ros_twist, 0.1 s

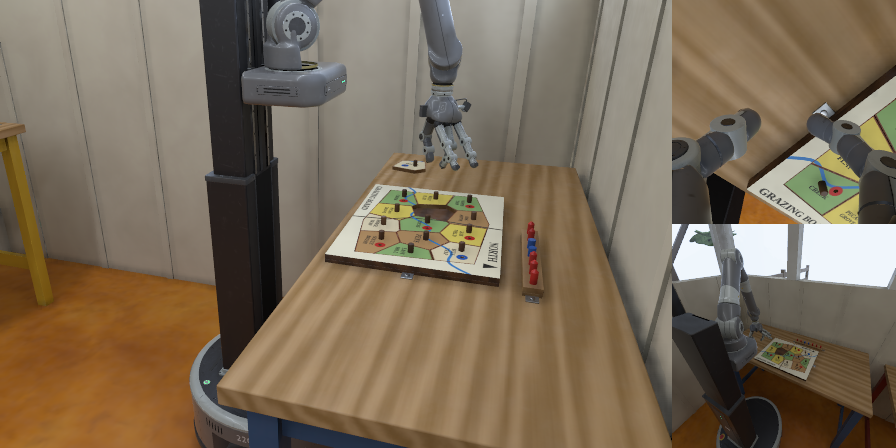R 427 154 90, 0 -2 -100, 67 -74 1, 40, tips 0 -33 176, 30 124 157, 0 31 178, -30 125 157. Base. Camera 586 -1352 517, -27 88 -39, 96 29 1

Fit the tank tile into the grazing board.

twist: {linear: {x: -0.100, y: 0.180, z: -0.001}, angular: {x: 0.00, y: 0.00, z: 0.00}}
gripper: {position: 0.043}
thumb: {thumb_x: 0.000, thumb_y: 0.000, thumb_z: 0.000}
index: {index_x: 0.000, index_y: 0.000, index_z: 0.000}
middle: {middle_x: 0.000, middle_y: 0.000, middle_z: 0.000}
ring: {ring_x: 0.000, ring_y: 0.000, ring_z: 0.000}
cmd_vel: {linear: {x: 0.000, y: 0.000}, angular: {z: 0.00}}
